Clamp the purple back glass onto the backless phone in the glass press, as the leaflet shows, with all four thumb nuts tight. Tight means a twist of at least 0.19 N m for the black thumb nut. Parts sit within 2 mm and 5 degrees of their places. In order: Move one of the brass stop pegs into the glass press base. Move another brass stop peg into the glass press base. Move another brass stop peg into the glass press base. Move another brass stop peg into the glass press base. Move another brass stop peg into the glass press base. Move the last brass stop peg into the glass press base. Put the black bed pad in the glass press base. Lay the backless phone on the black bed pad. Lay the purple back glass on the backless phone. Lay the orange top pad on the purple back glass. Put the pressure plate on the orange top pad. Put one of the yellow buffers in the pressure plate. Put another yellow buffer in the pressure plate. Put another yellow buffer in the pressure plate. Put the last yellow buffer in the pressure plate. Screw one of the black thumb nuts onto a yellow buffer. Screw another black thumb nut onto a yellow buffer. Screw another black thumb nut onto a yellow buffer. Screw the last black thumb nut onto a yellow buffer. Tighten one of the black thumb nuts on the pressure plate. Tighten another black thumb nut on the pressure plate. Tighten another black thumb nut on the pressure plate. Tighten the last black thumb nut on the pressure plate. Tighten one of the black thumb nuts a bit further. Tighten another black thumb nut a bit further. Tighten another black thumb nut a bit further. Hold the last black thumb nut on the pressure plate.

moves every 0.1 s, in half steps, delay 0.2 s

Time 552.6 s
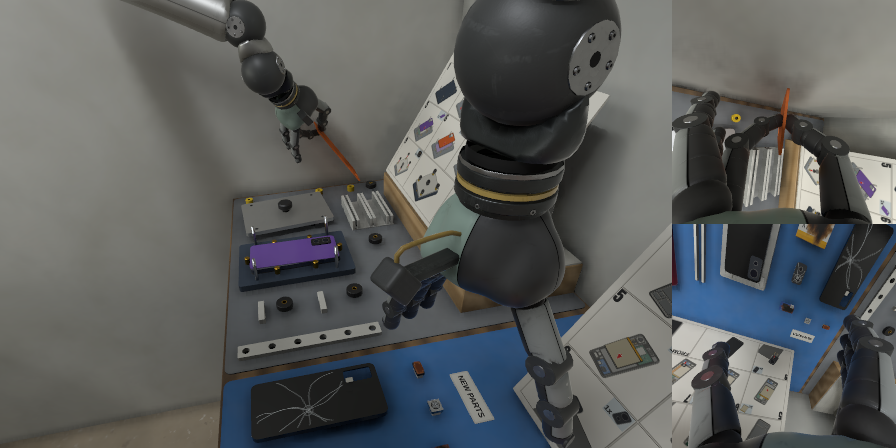C532 R525567308500600500443500582126t500425645i523574647m500574647r477574647e541464243 L487573475535567565578441520000t500508644i523422645m500493646r477421644e395487442

L500528498
L492524498
L482520496
L475514492
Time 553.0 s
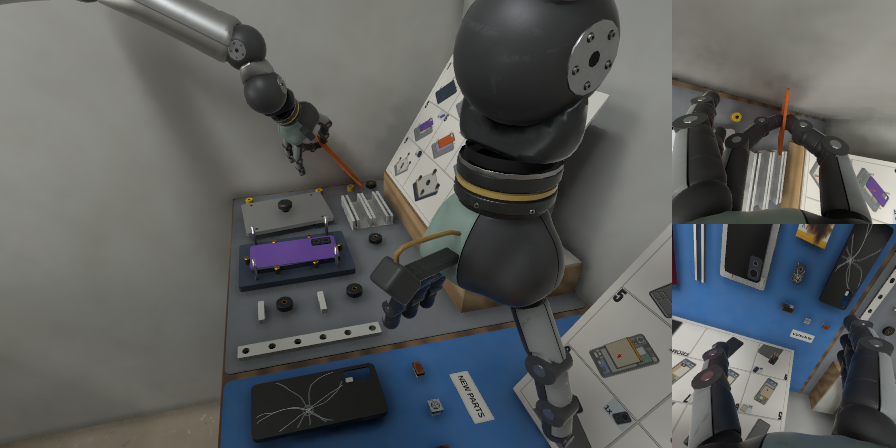C532 R526567308500600500443500582126t500425645i523574647m500574647r477574647e541464243 L487581475535566566576438521000t500508644i523422645m500493646r477421645e397491442

L470508489e469516501
L457504489
L449500489
L447496490
